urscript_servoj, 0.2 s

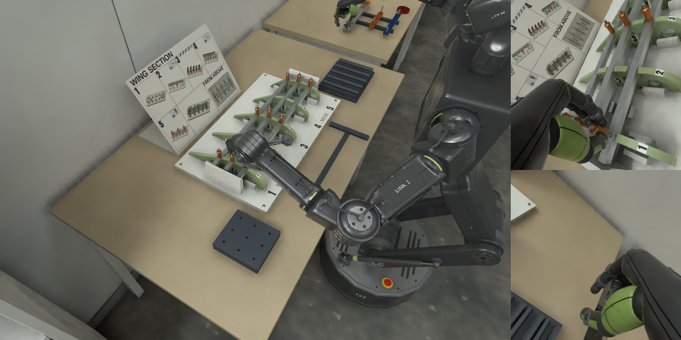R joints 102 84 -88 102 82 -68 20, 474 -446 183, 0 1 -100, 100 -1 0, 11, tips 15 28 125, 15 65 126, 7 43 74, -10 40 66, -22 39 60. L joints 66 62 -56 84 99 -67 -35, 542 331 106, 5 -3 -100, -65 76 -6, 5, tips 15 -36 124, 23 -55 125, 6 -57 125, -10 -43 56, -22 -42 51. Torso joints 378. Base. Camera 239 909 884, 26 -56 -78, -90 -43 0
servoj([1.7829, 1.4628, -1.5388, 1.7799, 1.4338, -1.1922, 0.3557]) # right
rq_move(226) # right
set_thumb([0.015, 0.028, 0.125]) # right
set_index([0.015, 0.065, 0.126]) # right
set_middle([0.007, 0.043, 0.074]) # right
set_ring([-0.010, 0.040, 0.066]) # right
set_little([-0.022, 0.039, 0.060]) # right
servoj([1.1568, 1.0863, -0.9792, 1.4602, 1.7297, -1.1648, -0.6165]) # left
rq_move(242) # left
set_thumb([0.015, -0.036, 0.124]) # left
set_index([0.023, -0.055, 0.125]) # left
set_middle([0.006, -0.057, 0.125]) # left
set_ring([-0.010, -0.043, 0.056]) # left
set_little([-0.022, -0.042, 0.051]) # left
set_torso([0.378])
set_base([0.000, 0.000, 0.0000])

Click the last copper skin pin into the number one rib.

servoj([1.7827, 1.4618, -1.5388, 1.7792, 1.4337, -1.1925, 0.3558]) # right
set_middle([0.006, 0.044, 0.074]) # right
set_ring([-0.010, 0.040, 0.065]) # right
set_little([-0.021, 0.039, 0.059]) # right
servoj([1.1413, 1.0869, -0.9809, 1.4607, 1.7283, -1.1503, -0.6237]) # left
rq_move(255) # left
set_thumb([0.016, -0.057, 0.116]) # left
set_index([0.022, -0.045, 0.121]) # left
set_middle([0.005, -0.046, 0.120]) # left
set_ring([-0.011, -0.042, 0.056]) # left
set_little([-0.021, -0.041, 0.052]) # left
set_base([0.000, 0.000, 0.0001])
